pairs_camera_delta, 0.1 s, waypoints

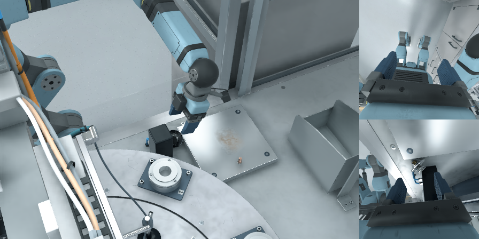R 7 2 1273, -32 70 65, 47 71 -53, 64. L -274 -632 1329, -1 61 79, 42 72 -55, 94. Camera 1928, 1 -61 -79

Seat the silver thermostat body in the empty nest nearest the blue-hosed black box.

R: position x=+0 y=+2 z=+4 rotation rx=-0.3 ry=-1.5 rz=-0.9 | L: position x=+0 y=+0 z=+0
